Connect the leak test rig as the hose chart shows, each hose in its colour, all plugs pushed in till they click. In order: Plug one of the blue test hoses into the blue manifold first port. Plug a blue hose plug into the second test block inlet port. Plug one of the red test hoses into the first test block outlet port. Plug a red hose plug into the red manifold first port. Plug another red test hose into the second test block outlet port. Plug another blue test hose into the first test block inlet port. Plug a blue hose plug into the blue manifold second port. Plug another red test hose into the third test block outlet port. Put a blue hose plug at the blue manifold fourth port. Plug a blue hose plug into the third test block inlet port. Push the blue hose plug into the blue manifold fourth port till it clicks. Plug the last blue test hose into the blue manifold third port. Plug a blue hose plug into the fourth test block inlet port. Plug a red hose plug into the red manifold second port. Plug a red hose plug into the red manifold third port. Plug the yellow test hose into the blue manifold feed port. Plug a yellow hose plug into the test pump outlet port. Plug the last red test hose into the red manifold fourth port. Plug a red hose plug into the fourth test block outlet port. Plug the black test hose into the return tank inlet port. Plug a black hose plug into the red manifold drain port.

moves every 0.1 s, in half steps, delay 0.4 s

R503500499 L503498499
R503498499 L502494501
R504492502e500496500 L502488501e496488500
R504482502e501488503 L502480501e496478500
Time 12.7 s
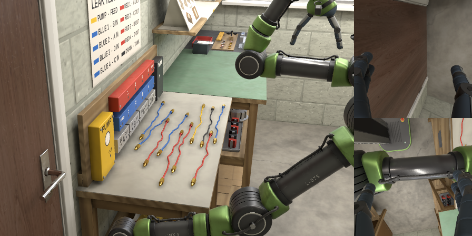C523 R612574580500600500407500537126t500425646i512574647m488574647e566597599 L450739465452588501581545463126t500575645i512426647m488426647e546659465

R504474502e502478501 L503472499e496468500
R504464500e500470500 L503464499e496458500
R503456499e500462500 L503454499e496452500
R503448499e500452500 L502444501e497448501
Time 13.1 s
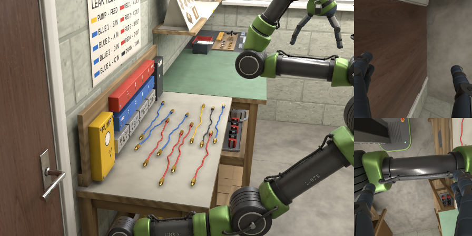C523 R612573580500600500407500537126t500425646i512574647m488574647e566596599 L450738465452588501582545463126t500575645i512426647m488426647e546658465

R503440499e500444500 L504436502e500450500
R504440500e500444500 L504438502e499448502
R504442500e500446500 L504442500e497446501
R504446502e500452500 L503446499e496442500
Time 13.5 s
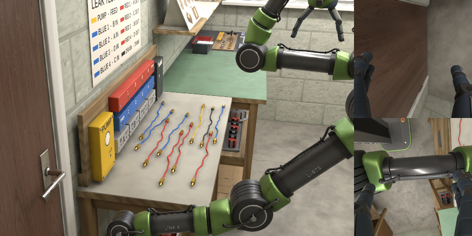C523 R612567580500600500407500537126t500425646i512574647m488574647e566591599 L450732465452588501581545463126t500575645i512426647m488426647e546653465

R502448501e500452500 L503446499e496442500
R502448501e500454500 L503446499e496442500
R503446499e500452500 L502444501e496442500
R504448500e500452500 L502446501e495442502
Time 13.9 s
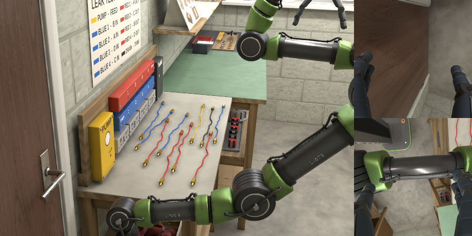C523 R612556580500600500407500537126t500425646i512574647m488574647e566581599 L450722465452588501581545463126t500575645i512426647m488426647e547645465

R504448500e500452500 L502446501e496444500
R504450502e500454500 L503448499e496446500
R502450501e500454500 L503448499e496446500
R502450501e500456500 L504448500e496446500
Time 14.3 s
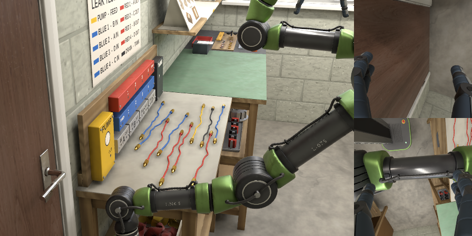C523 R612547580500600500407500537126t500425646i512574647m488574647e566572599 L450713465452588501581545463126t500575645i512426647m488426647e547636465

R504450500e500456500 L504448500e496444500
R504448500e500452500 L504446502e496444500
R504448500e500452500 L502446501e495444502
R504452500e500456500 L502450501e493444501
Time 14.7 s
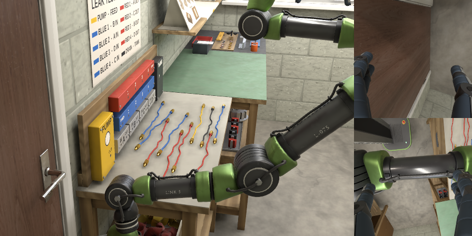C523 R612539580500600500407500537126t500425646i512574647m488574647e566563599 L450704465452588501581545463126t500575645i512426647m488426647e547627465

R503452499e500458500 L503450499e493444501
R502450501e500454500 L503448499e496444500
R502448501e500454500 L503446499e496444500
R504450500e500456500 L504448500e495444502
